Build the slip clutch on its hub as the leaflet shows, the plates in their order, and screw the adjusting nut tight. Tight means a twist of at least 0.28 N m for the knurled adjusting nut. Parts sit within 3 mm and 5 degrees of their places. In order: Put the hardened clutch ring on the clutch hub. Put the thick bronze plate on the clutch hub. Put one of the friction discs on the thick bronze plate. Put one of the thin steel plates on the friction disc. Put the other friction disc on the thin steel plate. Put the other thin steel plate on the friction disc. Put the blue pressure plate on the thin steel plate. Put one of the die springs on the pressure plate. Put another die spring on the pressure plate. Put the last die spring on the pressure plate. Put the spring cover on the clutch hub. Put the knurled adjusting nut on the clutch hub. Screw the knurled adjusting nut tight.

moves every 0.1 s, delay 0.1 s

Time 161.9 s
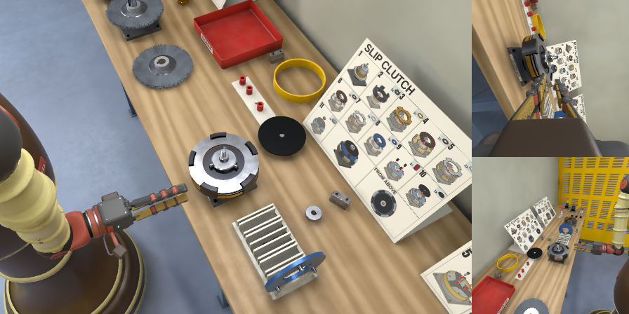C558 R466711355588518544527405485020e418595313

R509491479511504510500
R510491479511504510500
R510492480510504510500
R511492480510504510500
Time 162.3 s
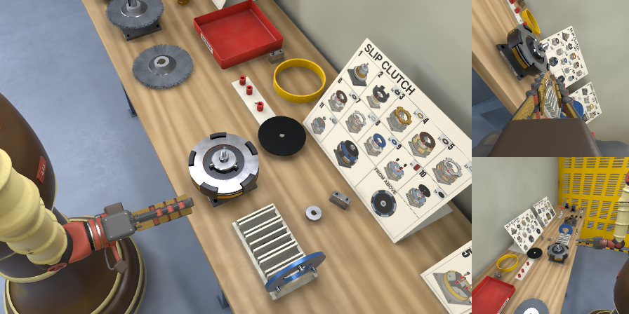C558 R469708347587523543538413470020e417589310

R510493481511504510500
R510494480511504510500
R510494479510505509500
R510495479510505509500
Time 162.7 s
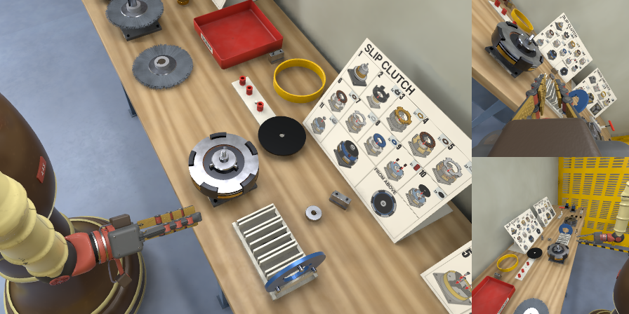C558 R474706338586529542548425454020e415582307

R509496479510505509500
R510496478510506509500
R510496477511506509500
R510497477511506509500
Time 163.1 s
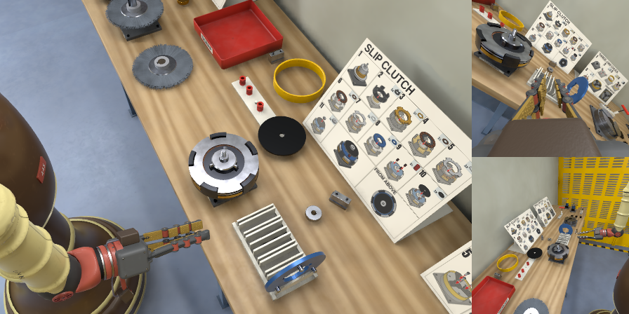C558 R479705327585535540553443437020e413577304

R511498478510506509500
R512497478510505509500
R512496478510505509500
R512496480510506510500
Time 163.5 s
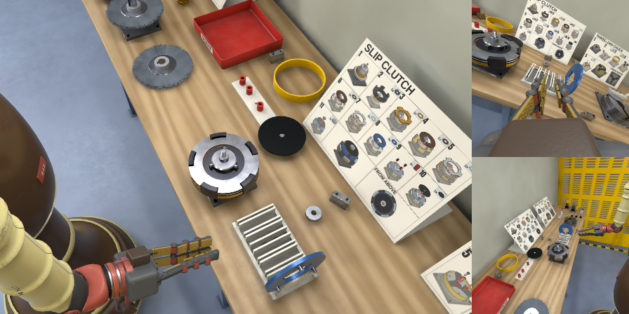C558 R484704318583539539554459427020e413575302

R513497481510506510500
R516497482510506509500
R519498483510506509500
R523500487509506508500
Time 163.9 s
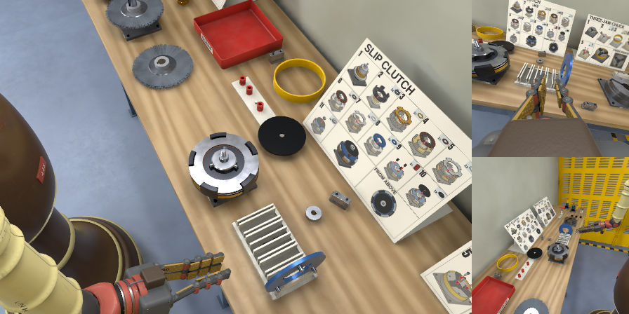C558 R491704308580545539551481416020e414573301

R526502489508505508500
R529505492506504507500
R530506494504504506500
R524505498503503504500
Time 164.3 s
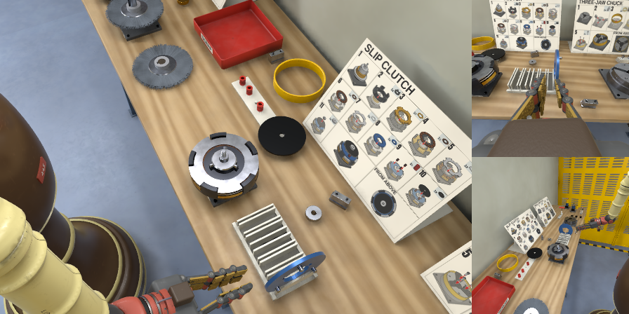C558 R503706303578549539547497412020e419576302

R516502499502502502500
R506500500501502501500
hold
hold
